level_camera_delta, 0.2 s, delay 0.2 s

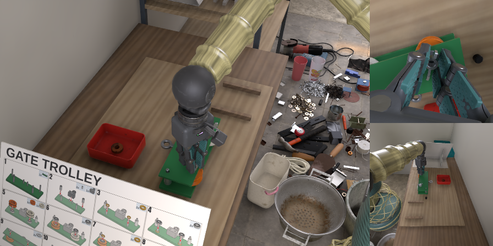R 23 776 634, 0 100 0, -82 0 -58, 15. Camera 875, 1 72 70, 100 -1 0

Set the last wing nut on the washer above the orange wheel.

R501502500499580500485
